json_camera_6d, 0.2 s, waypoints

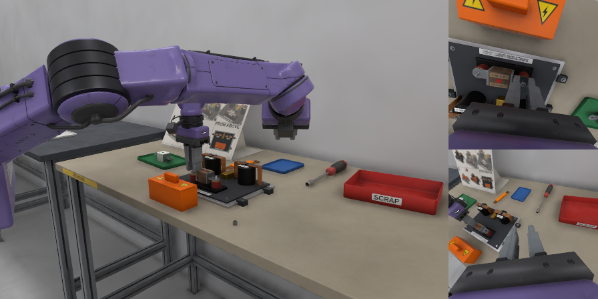R 140 -39 842, 14 35 93, 99 2 -16, 22. L -89 50 1079, 3 97 25, -73 -15 67, 17. Base. Camera 381, -2 -97 -25
{"right": {"position": [0.140, -0.039, 0.842], "rotation": [0.072, -0.936, 0.345, 0.987, 0.018, -0.157], "gripper": 0.022}, "left": {"position": [-0.089, 0.050, 1.079], "rotation": [-0.686, 0.201, -0.699, -0.727, -0.154, 0.669], "gripper": 0.017}, "base": [0.000, 0.000, 0.000]}

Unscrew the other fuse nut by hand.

{"right": {"position": [0.140, -0.039, 0.842], "rotation": [0.072, -0.936, 0.344, 0.987, 0.018, -0.157], "gripper": 0.022}, "left": {"position": [-0.089, 0.050, 1.079], "rotation": [-0.693, 0.200, -0.693, -0.721, -0.157, 0.675], "gripper": 0.017}, "base": [0.000, 0.000, 0.000]}
